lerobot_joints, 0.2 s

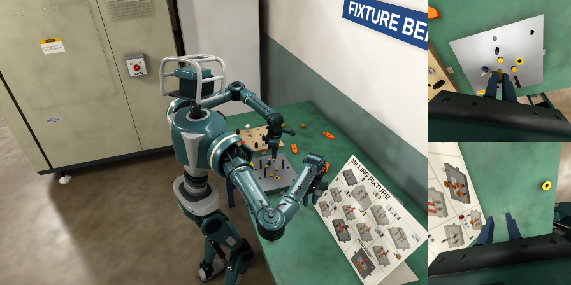R joints 123 107 -118 129 85 -99 -47, 271 -429 154, -1 0 -100, -95 32 1, 27. L joints 94 1 -99 92 94 -81 44, 374 -82 132, -1 0 -100, -73 -69 0, 11. Torso joints 452. Base. Camera -402 -1025 1085, 35 74 -57, 86 -50 -11
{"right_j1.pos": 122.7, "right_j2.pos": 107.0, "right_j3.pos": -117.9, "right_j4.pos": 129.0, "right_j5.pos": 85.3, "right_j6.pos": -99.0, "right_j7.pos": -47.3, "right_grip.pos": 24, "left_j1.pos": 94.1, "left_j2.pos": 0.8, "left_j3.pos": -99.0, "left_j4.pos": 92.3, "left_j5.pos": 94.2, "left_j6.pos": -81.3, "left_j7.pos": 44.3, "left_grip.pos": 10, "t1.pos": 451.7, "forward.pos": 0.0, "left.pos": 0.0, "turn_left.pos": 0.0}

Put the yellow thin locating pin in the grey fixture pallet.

{"right_j1.pos": 122.9, "right_j2.pos": 106.9, "right_j3.pos": -117.6, "right_j4.pos": 129.0, "right_j5.pos": 85.6, "right_j6.pos": -99.3, "right_j7.pos": -47.2, "right_grip.pos": 24, "left_j1.pos": 93.3, "left_j2.pos": -7.5, "left_j3.pos": -99.7, "left_j4.pos": 87.1, "left_j5.pos": 94.3, "left_j6.pos": -80.3, "left_j7.pos": 45.3, "left_grip.pos": 0, "t1.pos": 449.3, "forward.pos": -0.2, "left.pos": 0.0, "turn_left.pos": 0.0}
